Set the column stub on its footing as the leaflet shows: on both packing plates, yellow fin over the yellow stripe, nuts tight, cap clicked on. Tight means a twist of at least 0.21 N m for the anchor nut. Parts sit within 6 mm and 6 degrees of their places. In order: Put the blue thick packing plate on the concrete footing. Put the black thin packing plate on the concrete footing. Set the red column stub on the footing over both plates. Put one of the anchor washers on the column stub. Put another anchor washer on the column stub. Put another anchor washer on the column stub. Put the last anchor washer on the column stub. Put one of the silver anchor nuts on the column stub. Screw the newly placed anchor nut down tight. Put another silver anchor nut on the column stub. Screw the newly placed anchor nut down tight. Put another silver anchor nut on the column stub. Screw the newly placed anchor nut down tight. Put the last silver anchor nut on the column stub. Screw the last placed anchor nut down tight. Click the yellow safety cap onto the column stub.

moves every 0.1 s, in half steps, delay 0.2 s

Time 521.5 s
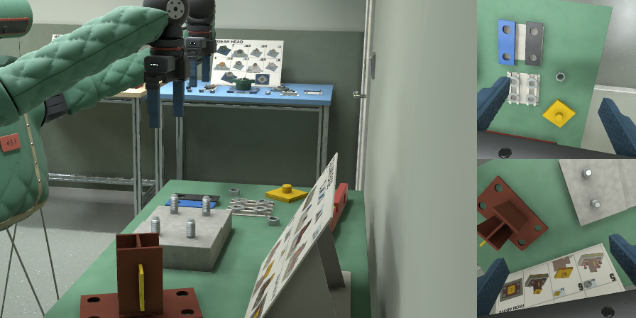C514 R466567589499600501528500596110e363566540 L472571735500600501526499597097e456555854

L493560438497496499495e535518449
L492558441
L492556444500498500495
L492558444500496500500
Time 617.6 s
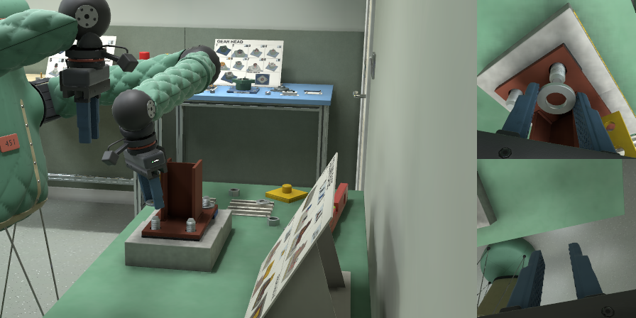C514 R434569555501600500486500401028e320561531 L456620616517598511445500583039e471555735

L496508502
L496508502
L499508503
L499508503
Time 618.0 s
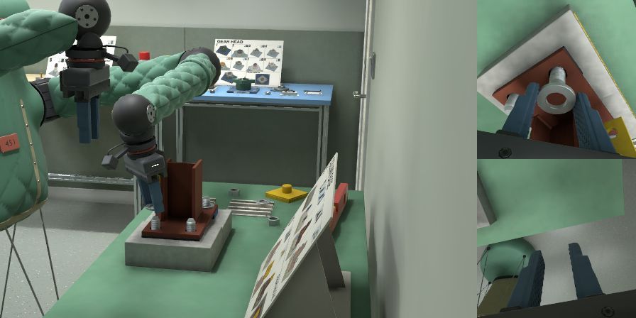C514 R434569555501600500486500401028e320561531 L456622616517598511445500583039e471557734

L497508504
L497508504
L499508503
L499508503
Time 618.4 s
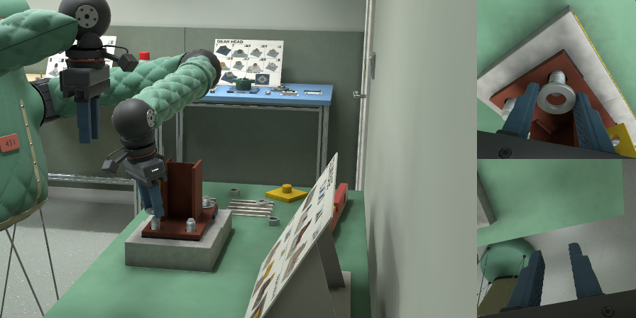C514 R434569555501600500486500401028e320561531 L456625616517598511445500583039e471558734

L498508501
L498508501
L499506503
L499506503
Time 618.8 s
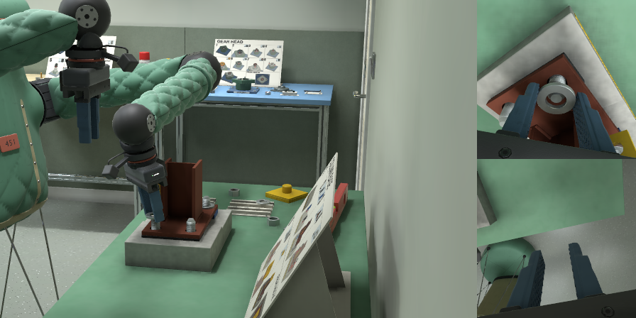C514 R434569555501600500486500401028e320561531 L456627616517598512445500583039e472559734

L499508503
L496510502
L496506502
L496504502
